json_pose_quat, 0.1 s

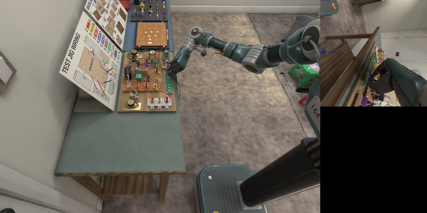R 406 -514 826, 73 2 -69, 3 100 6, 3, tips 15 34 124, 16 59 125, 7 45 63, -11 43 56, -22 42 51. Base. Camera 485 217 1550, -3 -57 -82, -100 2 1
{"arm": {"position": [0.406, -0.514, 0.826], "rotation": [0.395, 0.028, 0.918, 0.021], "gripper": 0.003, "thumb": [0.015, 0.034, 0.124], "index": [0.016, 0.059, 0.125], "middle": [0.007, 0.045, 0.063], "ring": [-0.011, 0.043, 0.056], "little": [-0.022, 0.042, 0.051]}, "base": [0.000, 0.000, 0.000]}

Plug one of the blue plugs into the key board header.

{"arm": {"position": [0.405, -0.514, 0.820], "rotation": [0.393, 0.031, 0.919, 0.022], "gripper": 0.000, "thumb": [0.020, 0.051, 0.119], "index": [0.018, 0.043, 0.119], "ring": [-0.011, 0.043, 0.055], "little": [-0.021, 0.041, 0.052]}}
